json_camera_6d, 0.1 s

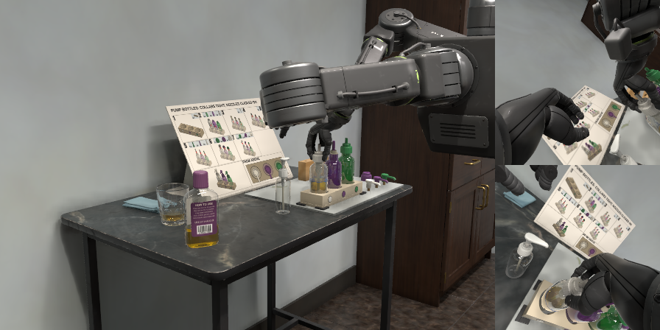R 193 -23 1378, 0 98 20, -59 -16 79, 25, tips 13 21 104, 21 59 105, 3 58 105, -9 37 47, -19 36 42. L 85 -88 1289, -7 62 78, 9 78 -62, 14, tips 13 -26 105, 17 -53 105, 4 -53 106, -11 -53 102, -23 -55 92. Base. Camera 397, -1 -98 -20
{"right": {"position": [0.193, -0.023, 1.378], "rotation": [-0.807, 0.121, -0.578, -0.591, -0.163, 0.790], "gripper": 0.025, "thumb": [0.013, 0.021, 0.104], "index": [0.021, 0.059, 0.105], "middle": [0.003, 0.058, 0.105], "ring": [-0.009, 0.037, 0.047], "little": [-0.019, 0.036, 0.042]}, "left": {"position": [0.085, -0.088, 1.289], "rotation": [0.993, -0.026, 0.114, 0.091, 0.782, -0.617], "gripper": 0.014, "thumb": [0.013, -0.026, 0.105], "index": [0.017, -0.053, 0.105], "middle": [0.004, -0.053, 0.106], "ring": [-0.011, -0.053, 0.102], "little": [-0.023, -0.055, 0.092]}, "base": [0.000, 0.000, 0.000]}

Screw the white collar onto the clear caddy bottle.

{"right": {"position": [0.193, -0.021, 1.380], "rotation": [-0.809, 0.125, -0.574, -0.588, -0.166, 0.792], "gripper": 0.011, "thumb": [0.014, 0.029, 0.103], "index": [0.019, 0.054, 0.104], "middle": [0.005, 0.055, 0.104], "ring": [-0.009, 0.036, 0.047], "little": [-0.019, 0.036, 0.042]}, "left": {"position": [0.085, -0.088, 1.289], "rotation": [0.993, -0.027, 0.113, 0.092, 0.782, -0.616], "gripper": 0.014, "thumb": [0.013, -0.026, 0.105], "index": [0.017, -0.052, 0.105], "middle": [0.004, -0.053, 0.106], "ring": [-0.011, -0.053, 0.102], "little": [-0.023, -0.055, 0.092]}, "base": [0.000, 0.000, 0.000]}
